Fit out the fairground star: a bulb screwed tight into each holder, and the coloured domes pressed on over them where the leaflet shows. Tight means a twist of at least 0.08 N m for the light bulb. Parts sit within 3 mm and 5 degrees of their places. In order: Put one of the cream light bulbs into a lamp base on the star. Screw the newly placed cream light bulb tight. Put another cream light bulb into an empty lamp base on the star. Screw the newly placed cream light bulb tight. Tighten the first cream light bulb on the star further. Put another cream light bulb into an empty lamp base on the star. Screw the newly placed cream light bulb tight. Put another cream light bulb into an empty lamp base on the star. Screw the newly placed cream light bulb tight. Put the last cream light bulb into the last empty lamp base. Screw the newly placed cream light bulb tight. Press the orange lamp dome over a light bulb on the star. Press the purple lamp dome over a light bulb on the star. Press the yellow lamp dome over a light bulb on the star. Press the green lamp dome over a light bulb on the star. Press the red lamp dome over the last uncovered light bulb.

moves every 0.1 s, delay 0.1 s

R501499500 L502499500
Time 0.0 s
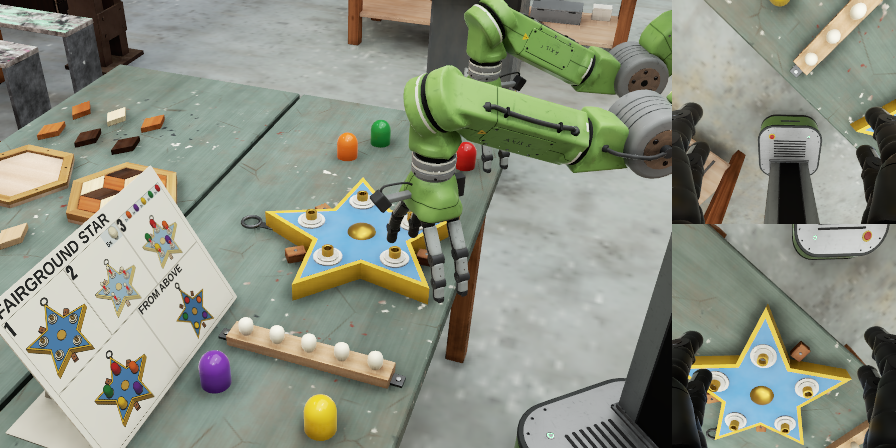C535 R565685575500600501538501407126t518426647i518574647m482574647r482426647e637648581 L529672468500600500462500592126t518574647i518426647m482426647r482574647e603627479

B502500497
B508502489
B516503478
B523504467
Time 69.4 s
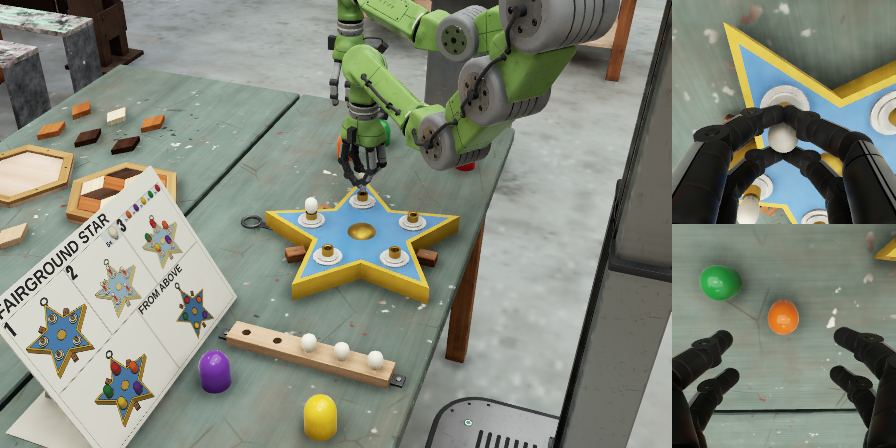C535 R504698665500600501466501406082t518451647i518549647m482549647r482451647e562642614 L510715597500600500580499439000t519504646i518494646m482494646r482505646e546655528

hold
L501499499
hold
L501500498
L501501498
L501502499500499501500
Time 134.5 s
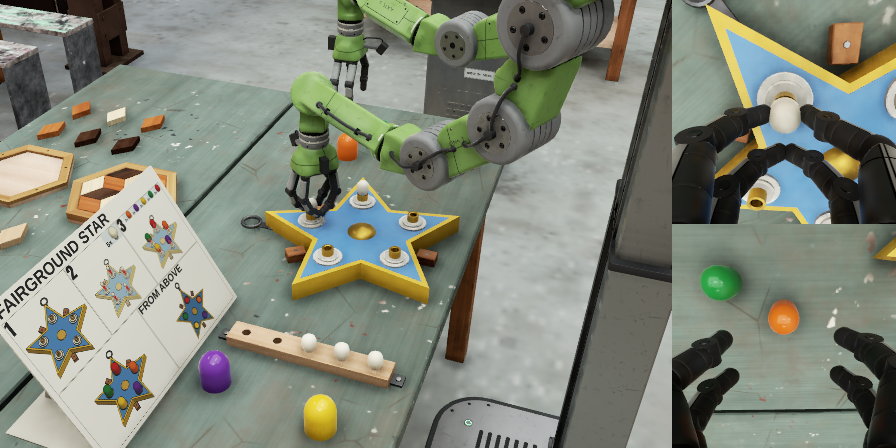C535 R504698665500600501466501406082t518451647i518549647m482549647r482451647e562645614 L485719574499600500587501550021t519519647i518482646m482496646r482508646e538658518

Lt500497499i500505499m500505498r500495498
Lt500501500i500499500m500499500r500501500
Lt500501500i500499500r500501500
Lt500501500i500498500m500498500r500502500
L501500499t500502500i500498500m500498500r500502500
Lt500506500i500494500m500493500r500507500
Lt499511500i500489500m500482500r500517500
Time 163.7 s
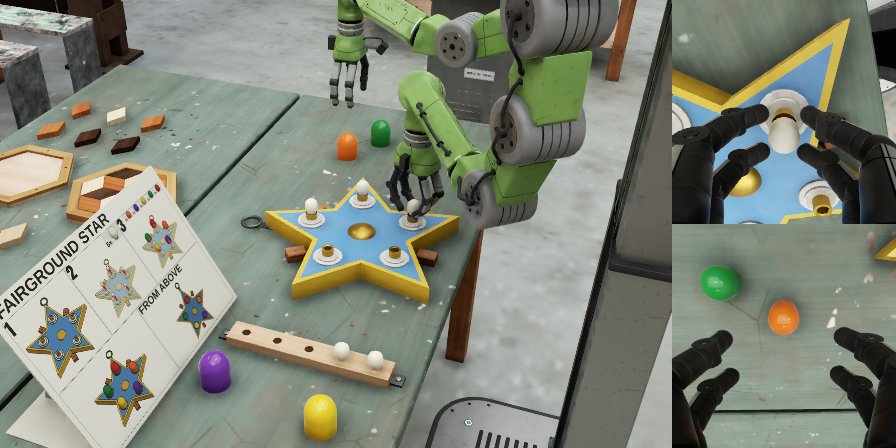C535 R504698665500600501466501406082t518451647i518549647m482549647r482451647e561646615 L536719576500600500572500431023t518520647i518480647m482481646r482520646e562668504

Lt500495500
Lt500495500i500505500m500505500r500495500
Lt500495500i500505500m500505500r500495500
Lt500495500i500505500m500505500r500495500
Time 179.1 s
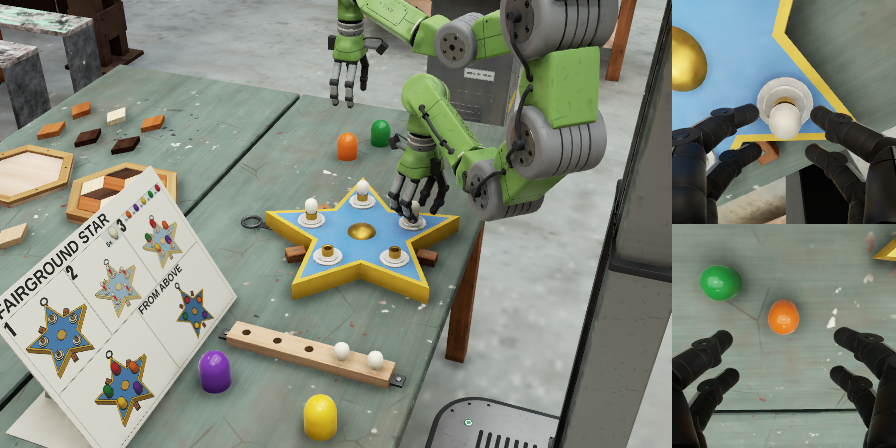C535 R504698665500600501466501406082t518451647i518549647m482549647r482451647e561646615 L538720573500600500580500560040t518528647i518472647m482473646r482528646e563662501

L500497498
L500494498
L501488499
L500483499
L499477496500498500500
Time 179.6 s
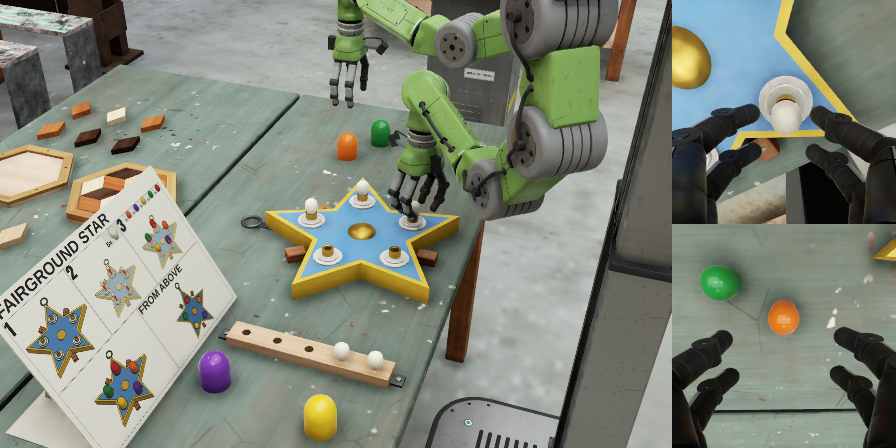C535 R504698665500600501466501406082t518451647i518549647m482549647r482451647e561646615 L538716573500600500580500560040t518528647i518472647m482473646r482528646e563661501

L498474491500493500500
L493476480500484500500
L488482470500474500500
L485489464499466500500
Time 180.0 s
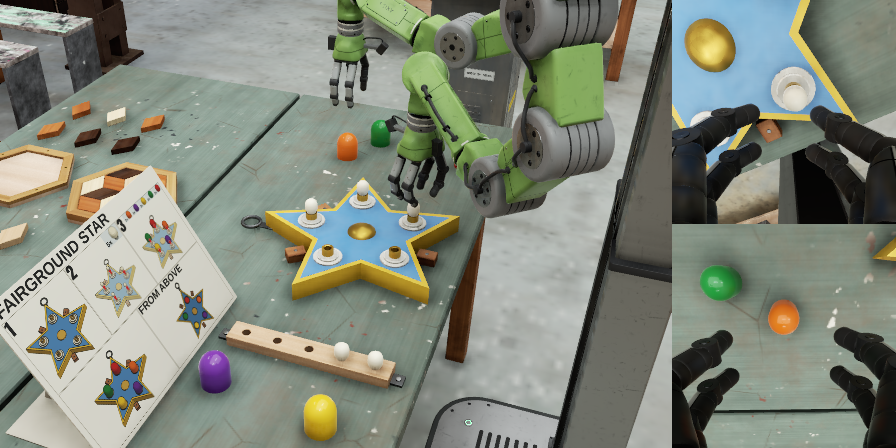C535 R504698665500600501466501406082t518451647i518549647m482549647r482451647e561646615 L535706567500600501568500573040t518528647i518472647m482473646r482528646e564659496

L484495462499461500500
L484498462499459500500
L485500462499459500500i500501500
L485500462499459500500t500496499i500506499m500506499r500495499
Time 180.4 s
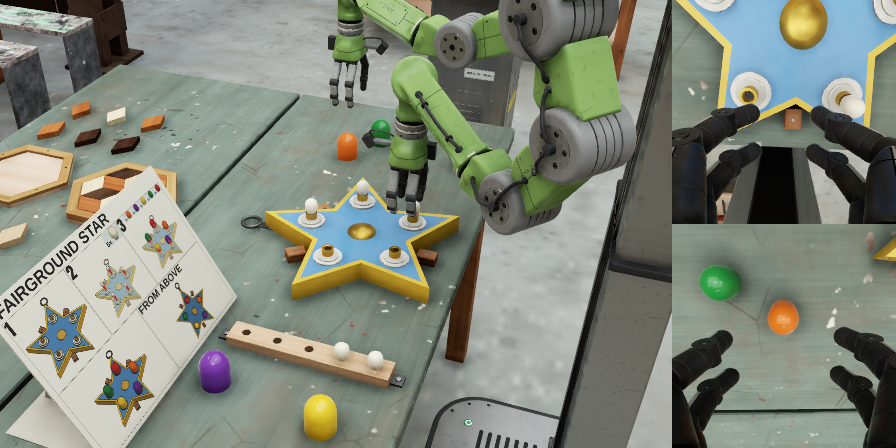C535 R504698665500600501466501406082t518451647i518549647m482549647r482451647e561646615 L529704551500600501516499599040t518528647i518472647m482473646r482528646e568660486

L485500462499459500500t500498500i500501500m500501500r500498500
L485501461499459500500t500496499i500506499m500506499r500494499
L484501461499458500500t500499501i500499501m500499501r500500501
L484501462499458500500t500497499i500505499m500504499r500496499
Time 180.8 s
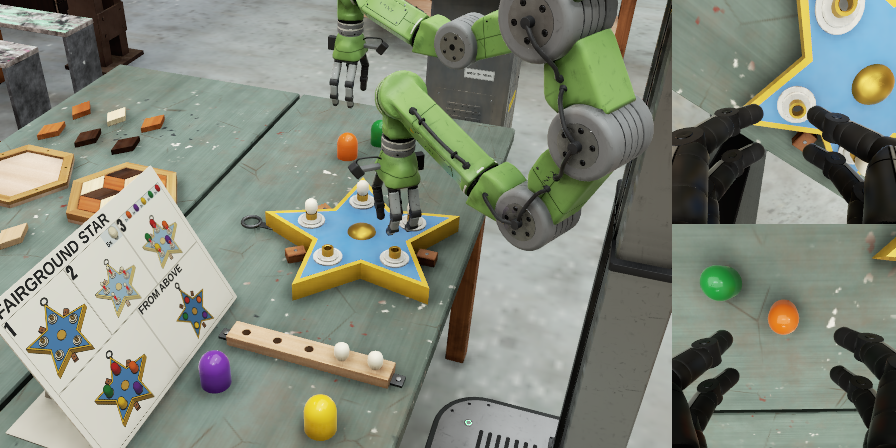C535 R504698665500600501466501406082t518451647i518549647m482549647r482451647e561646615 L522704535500600501456500590033t518525646i518476646m482476646r482524646e574662481

L485501462499459500500t500500501i500499501m500499501r500501501
L485501462499459500500
L484500462498459500500t500500501i500499501m500499501r500501501
L484500462498459500500
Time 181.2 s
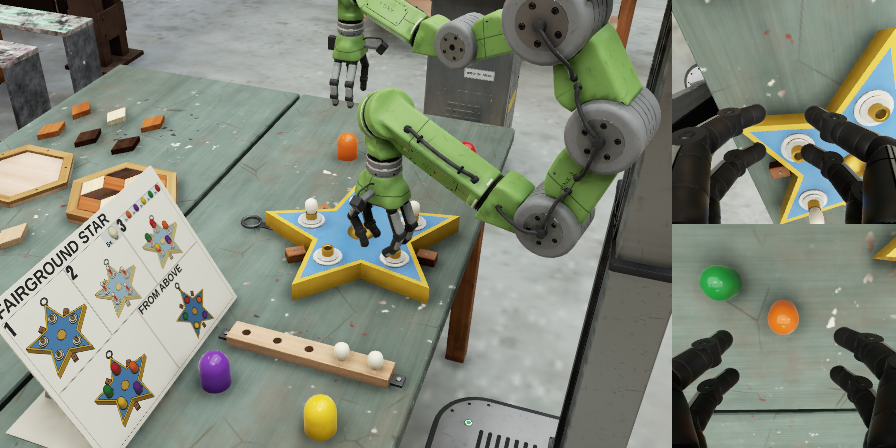C535 R504698665500600501466501406082t518451647i518549647m482549647r482451647e561646615 L515704519501600501412500547032t518524647i518476647m482476647r482524647e578662481

L485500462499459501500i500502500m500501500r500499500
L485500462499459501500t500499500i500501500
L484501462499459500500t500499500m500501500r500499500
L484504462499459500500r500499500
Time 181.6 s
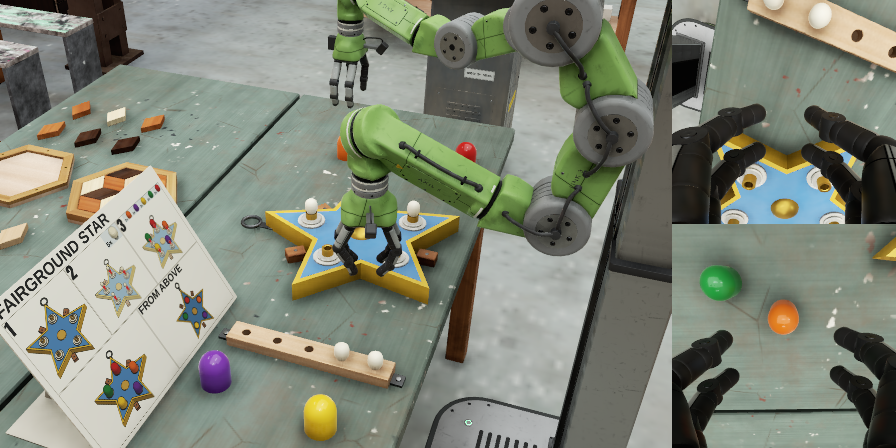C535 R504698665500600501466501406082t518451647i518549647m482549647r482451647e561646615 L508703503500600501401500487030t518523647i518478647m482477647r482523647e579664485

L485508462499458500500
L486514464499458500500
L487521468499459500500
L491528475499462500500
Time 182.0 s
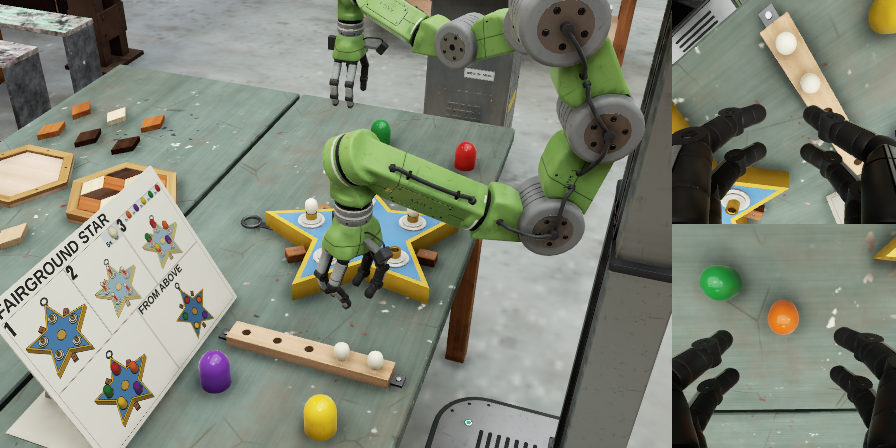C535 R504698665500600501466501406082t518451647i518549647m482549647r482451647e561646615 L501708488501600501427501431029t518523647i518477647m482477647r482523647e575667487

L495533482499467500500
L498533490499476501500
L499531496499486501500
L500526499499494501500
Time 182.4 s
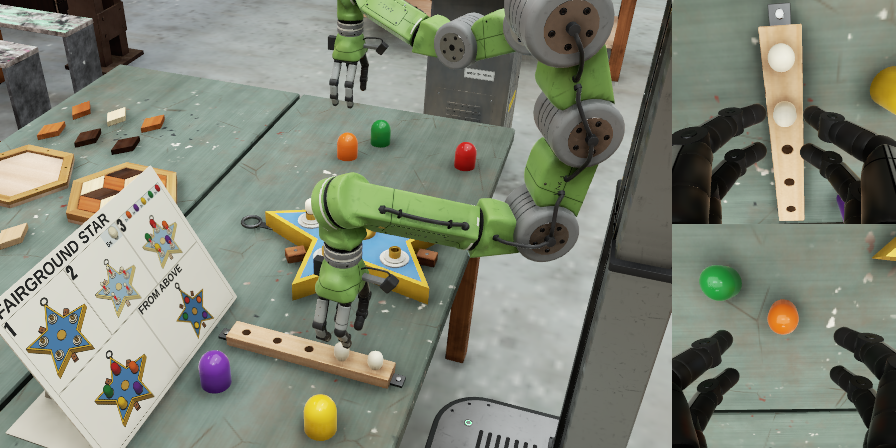C535 R504698665500600501466501406082t518451647i518549647m482549647r482451647e561646615 L499722482501600500463501407029t518523647i518477647m482477647r482523647e575670488

L500520500500498501500
L501513500
L501507499
L501503499500500500500
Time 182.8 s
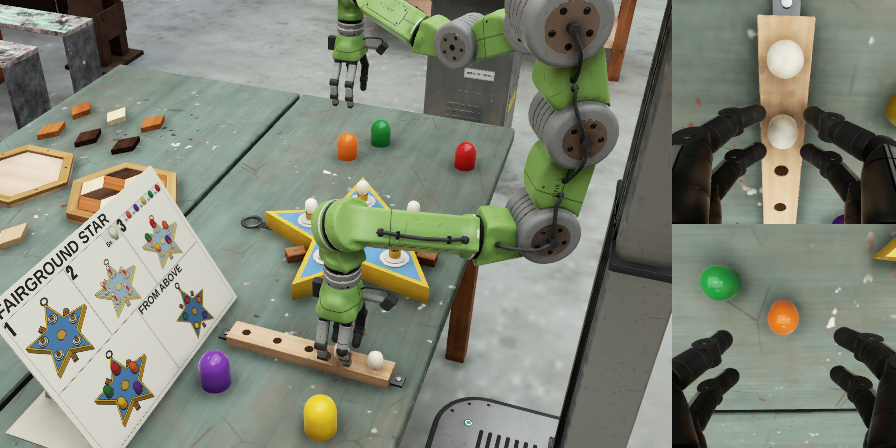C535 R504698665500600501466501406082t518451647i518549647m482549647r482451647e561646615 L498730482500600500466500406029t518523647i518477647m482477647r482523647e576670488

hold
hold
Lt500494500i500506500m500506500r500495500
hold
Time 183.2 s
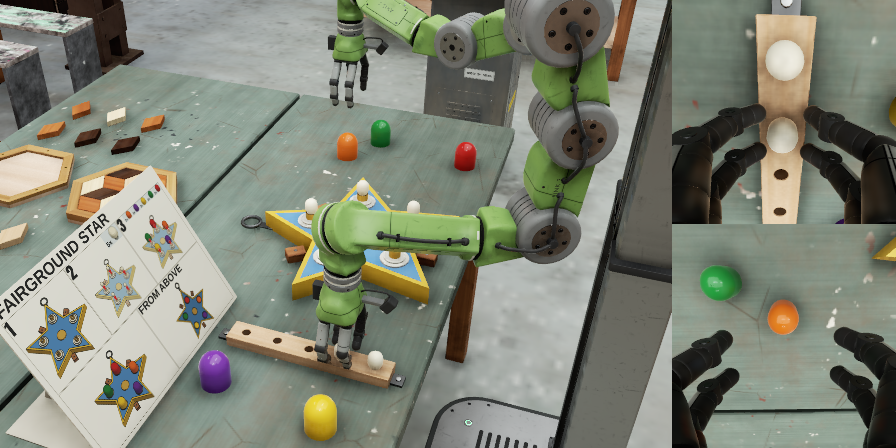C535 R504698665500600501466501406082t518451647i518549647m482549647r482451647e561646615 L498730482500600500466500406027t518522647i518478647m482478647r482522647e576670488

Lt500494500i500506500r500495500
Lt500494500i500506500m500506500r500495500
Lt500494500i500506500m500506500r500495500
Lt500494500i500506500m500506500r500495500
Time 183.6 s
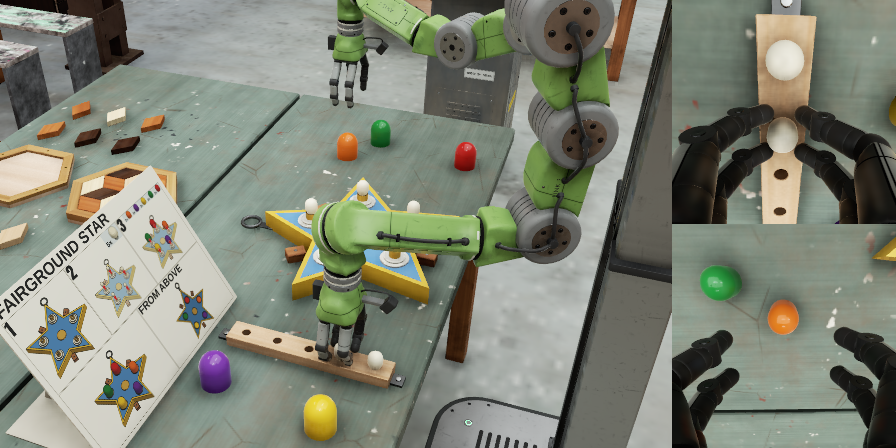C535 R504698665500600501466501406082t518451647i518549647m482549647r482451647e561646615 L498730482500600500466500406012t518513647i518486647m482485647r482516647e576670488

Lt500494500i500506500m500506500r500495500
Lt500494500i500506500m500506500r500495500
Lt500494500i500506500m500506500r500495500
Li500505500m500506500r500494500
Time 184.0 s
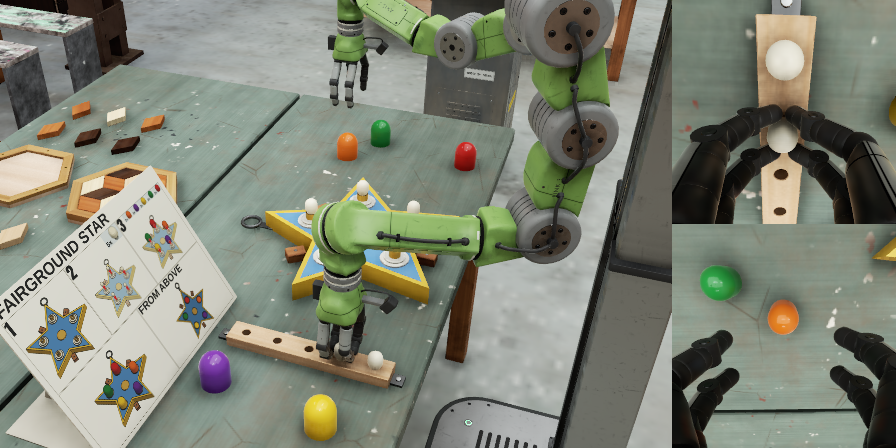C535 R504698665500600501466501406082t518451647i518549647m482549647r482451647e561646615 L498730482500600500466500406000t518507647i518492647m482492647r482510647e576670488

Li500504499r500494499
Lt500495498i500507497m500506497r500495498
Lt500491496i500513494m500512494r500490495
Lt500487494i500519491m500518491r500484492
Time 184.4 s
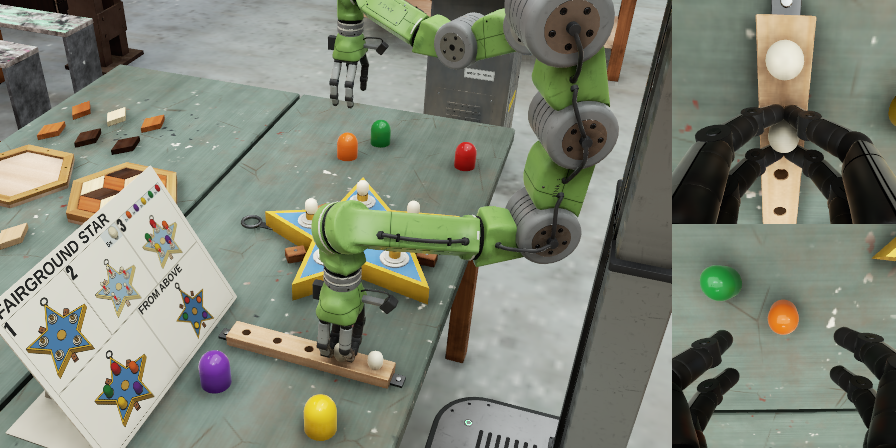C535 R504698665500600501466501406082t518451647i518549647m482549647r482451647e561646615 L498730482500600500466500406000t518506647i518493648m482494647r482507646e576670488

Lt500483491i500525486m500523487r500478488
Li500524487m500522488r500479489
Lt500485492i500522488m500520489r500481490
L501499499i500523487m500521488r500480489
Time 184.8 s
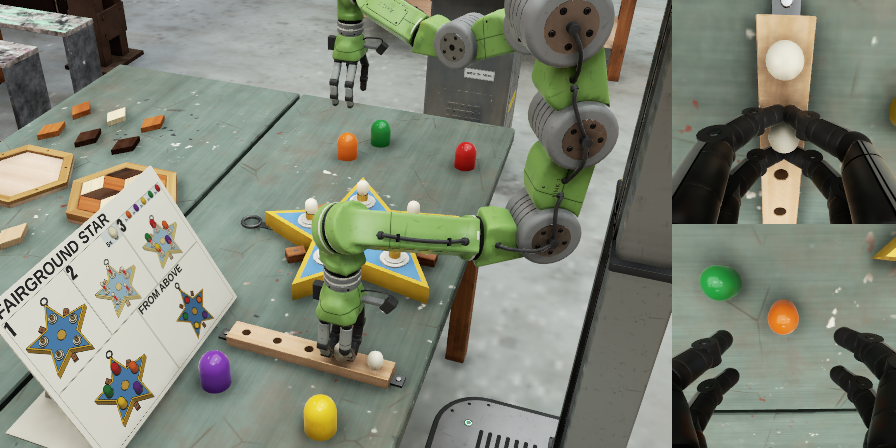C535 R504698665500600501466501406082t518451647i518549647m482549647r482451647e561646615 L498730482500600500466500406000t519504647i518494647m482496646r482506646e576670488

L501497499t500485492
L501494500
L501491500t500484492i500524487r500479489
L501487499m500522488
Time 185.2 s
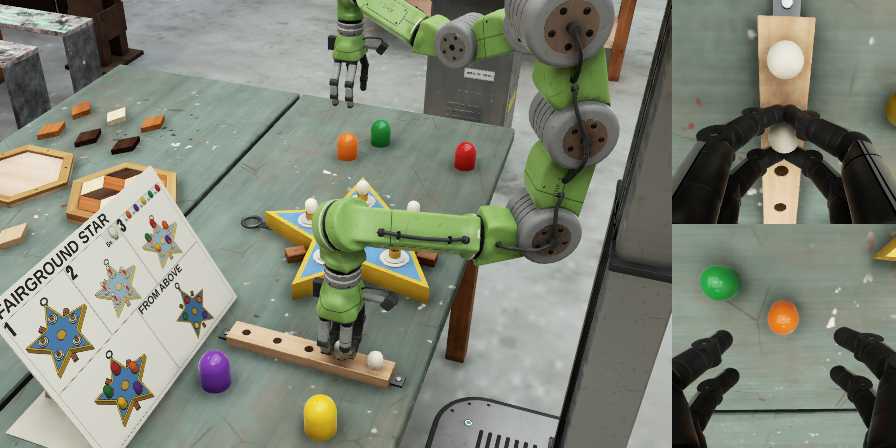C535 R504698665500600501466501406082t518451647i518549647m482549647r482451647e561646615 L499728482500600500466500406000t519504647i518494647m482496646r482506646e576670488

L501482499m500521488
L500478500500497500500i500523487r500480489
L501475502500494500500t499485492
L500473505500490500500
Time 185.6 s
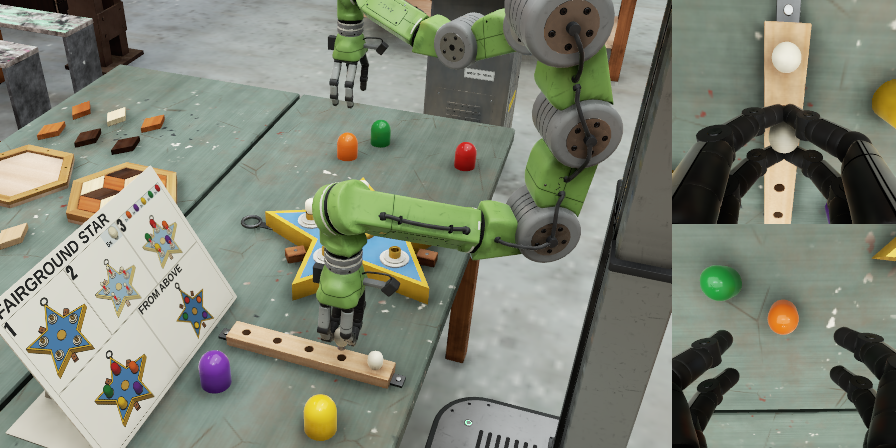C535 R504698665500600501466501406082t518451647i518549647m482549647r482451647e561646615 L499719482500600500470500405000t519504647i518494647m482496646r482506646e575669488

L500474509500486499500
L499476513500483499500i500524487
L499479517500482500500
L499483521500482500500
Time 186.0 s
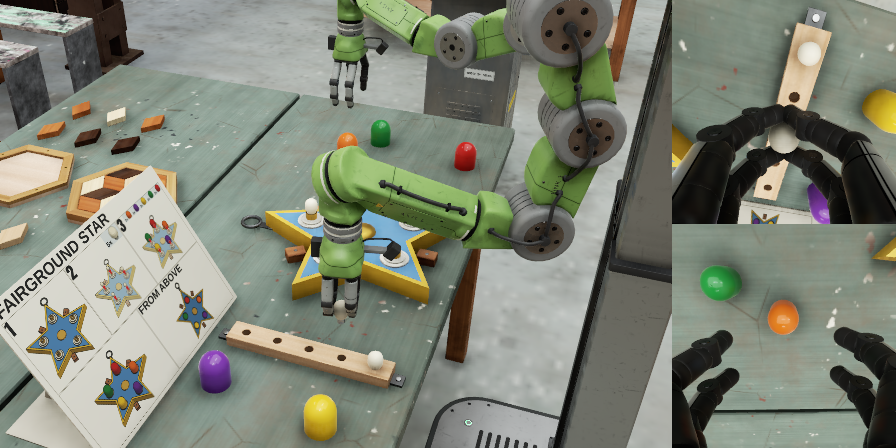C535 R504698665500600501466501406082t518451647i518549647m482549647r482451647e561646615 L498707489500600499498499400000t518504647i518494647m482496646r482506646e573668487

L498487524501482500500
L497491526501482500500
L497494527501482499500e490496501
L498497527501482499500
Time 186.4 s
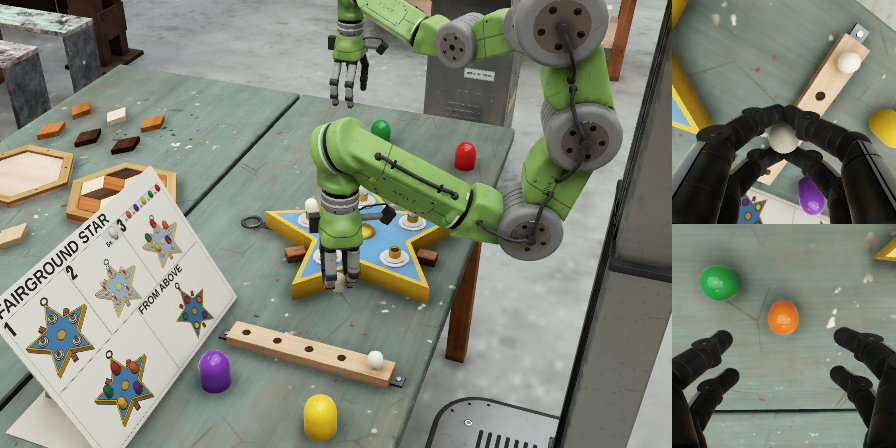C535 R504698665500600501466501406082t518451647i518549647m482549647r482451647e561645615 L497704500500600500522500402000t518504647i518494647m482496646r482506646e569667487

L498498527501482500500e492496502
L498499527500483500500
L498499528500482500500
L498500528501482500500
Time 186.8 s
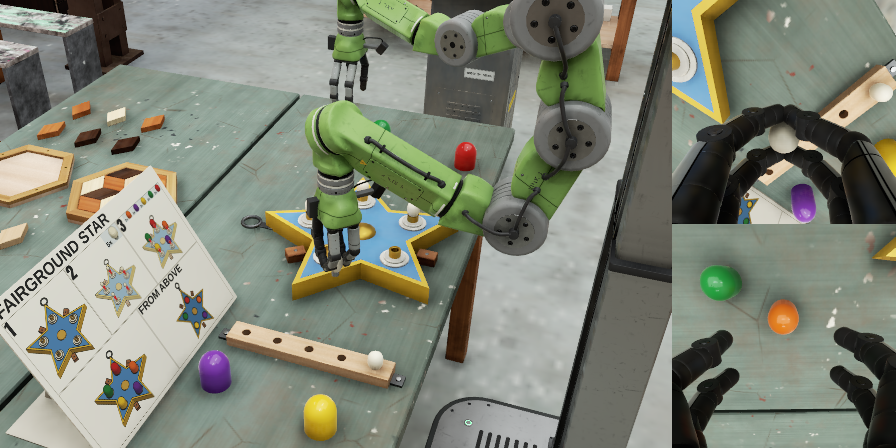C535 R504698665500600501466501406082t518451647i518549647m482549647r482451647e561645614 L495704514501600499551499414000t518504647i518494647m482496646r482506646e564667488

L498499527501482501500
L498499527501482501500
L498499528501482500500
L498500528501482500500
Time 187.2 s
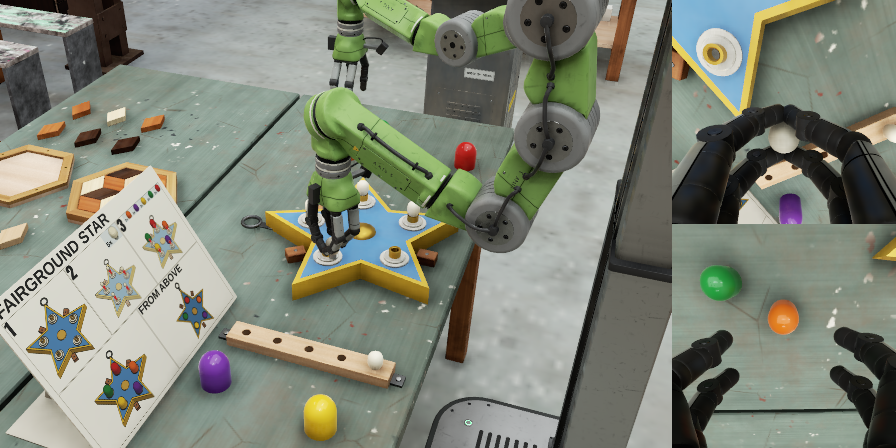C535 R504698665500600501466501406082t518451647i518549647m482549647r482451647e561645614 L494704526500600499572499431000t518504647i518494647m482496646r482506646e559667491

L498501527501482500500
L498502527501482500500
L498503526501482500500
L498506525501483501500
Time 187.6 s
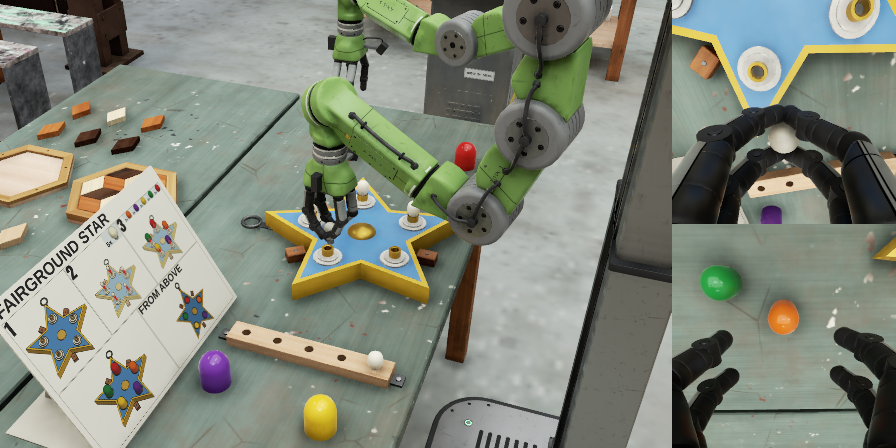C535 R504698665500600501466501406082t518451647i518549647m482549647r482451647e562645614 L492706538500600500588500453000t518504647i518494647m482496646r482506646e554667496

L499510524501484501500
L500513519501487500500
L500514512501491500500
L500514506501495500500
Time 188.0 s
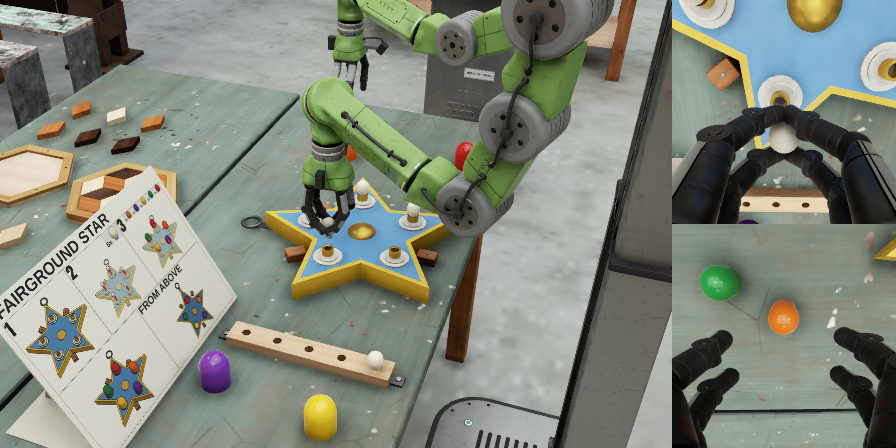C535 R504698665500600501466501406082t518451647i518549647m482549647r482451647e562645614 L492712546500600500595500469000t518504647i518494647m482496646r482506646e551667500

L500513501
L500510499501499501500
L500506498
L501503498
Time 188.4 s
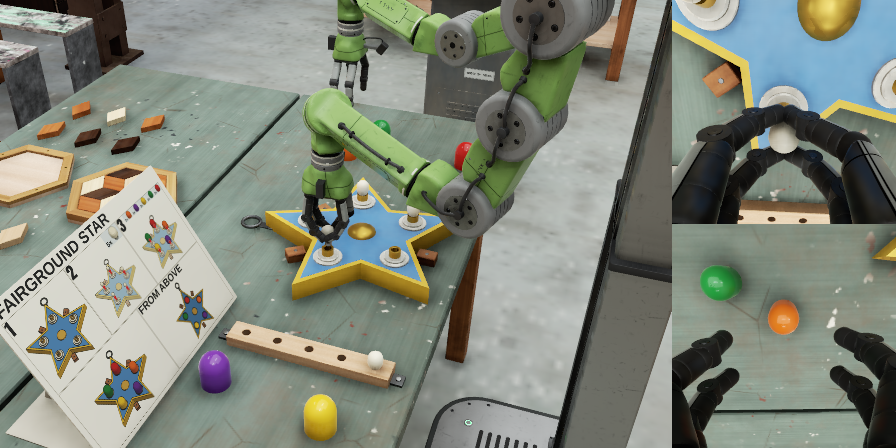C535 R504698665500600501466501406082t518451647i518549647m482549647r482451647e562645614 L492716546500600500596500470000t518504647i518494647m482496646r482506646e552668499

L501501499500500500500
hold
hold
hold
L501500498500493500500
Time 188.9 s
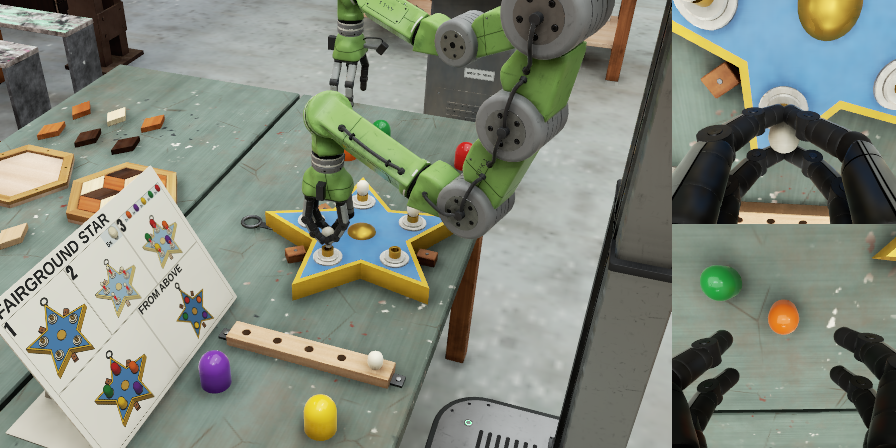C535 R504698665500600501466501406082t518451647i518549647m482549647r482451647e562645614 L492716546500600500596500470000t518504647i518494647m482496646r482506646e552668499

L501501498500486500500
L501502499500486500500
L501502499500488500500
L501502499500491500500
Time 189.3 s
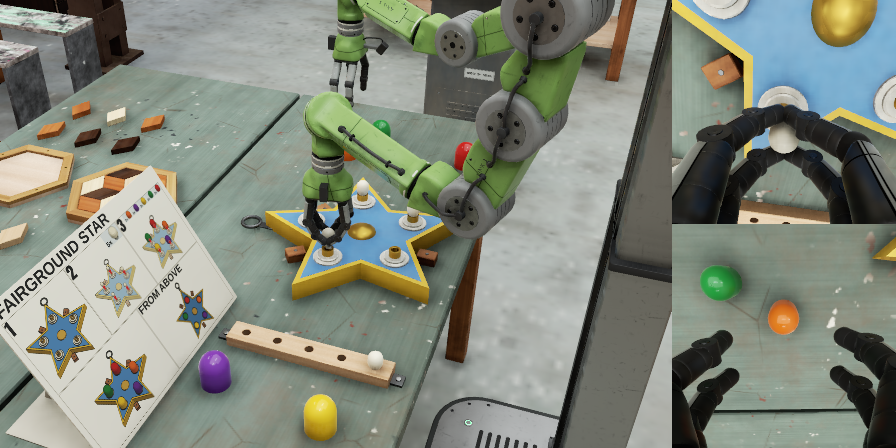C535 R504698665500600501466501406082t518451647i518549647m482549647r482451647e562645614 L492717546500600500599500487000t518504647i518494647m482496646r482506646e552668499

L500502499500494500500
hold
L500501499
hold
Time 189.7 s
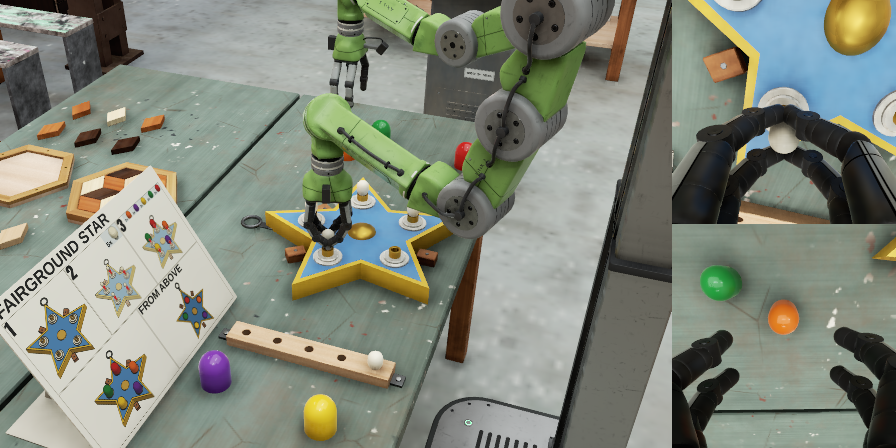C535 R504698665500600501466501406082t518451647i518549647m482549647r482451647e562645614 L492717546500600500600500495000t518504647i518494647m482496646r482506646e552668499

L501502499t500484492
hold
hold
L501500499500508500500i500523487
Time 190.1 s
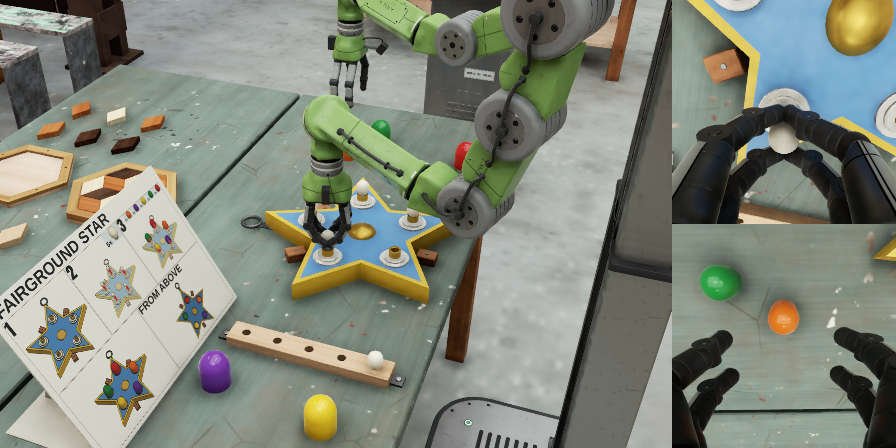C535 R504698665500600501466501406082t518451647i518549647m482549647r482451647e562645614 L492718546500600500600500495000t519504647i518494647m482496646r482506646e552668499

L501500499500519500500
L501500499501533500500t500485492
L501500499501545500500
L501500499500550500500
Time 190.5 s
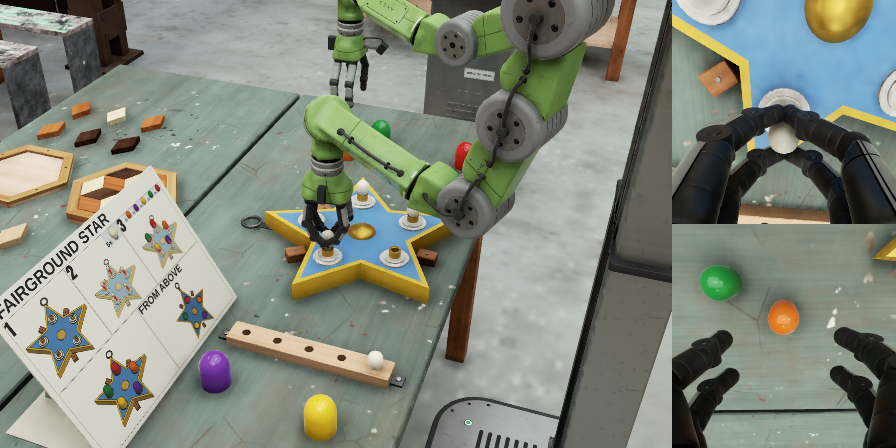C535 R504698665500600501466501406082t518451647i518549647m482549647r482451647e562645614 L492718547500600500591500459000t519504647i518494647m482496646r482506646e552668499

L501500499500551500500i500524487
L501500499500552500500
L501500499500552500500
L501500499500551500500
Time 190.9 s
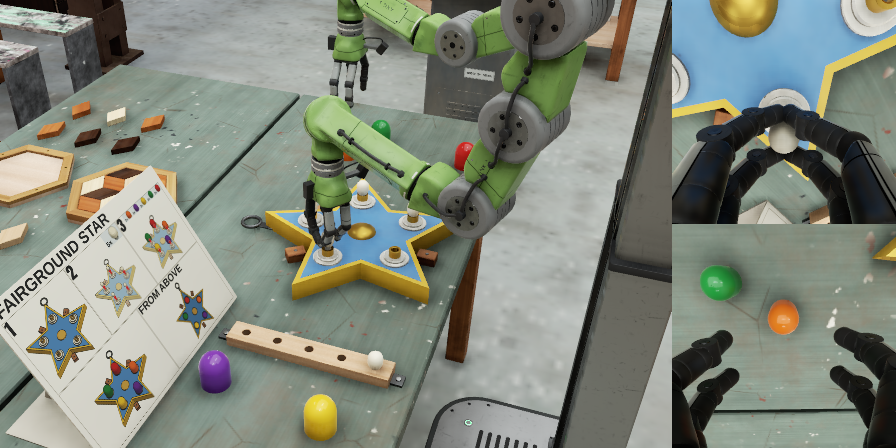C535 R504698665500600501466501406082t518451647i518549647m482549647r482451647e562645614 L492718547500600500526500404000t519504647i518494647m482496646r482506646e552667499

L501500499500551500500
L501499499500551500500
L501499499500552500500
L501500499500552500500
